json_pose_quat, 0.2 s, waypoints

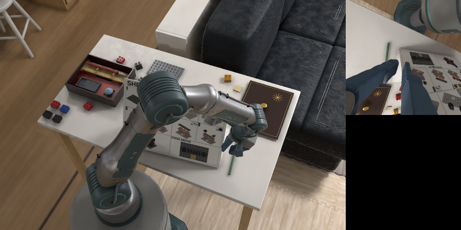R 231 -379 149, 11 29 -95, 30 90 31, 14. Base. Camera -457 -317 1376, 56 10 -82, 7 -100 -7
{"arm": {"position": [0.231, -0.379, 0.149], "rotation": [0.031, 0.159, 0.974, 0.156], "gripper": 0.014}, "base": [0.000, 0.000, 0.000]}

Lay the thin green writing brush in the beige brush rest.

{"arm": {"position": [0.220, -0.407, 0.099], "rotation": [0.020, 0.121, 0.980, 0.154]}}
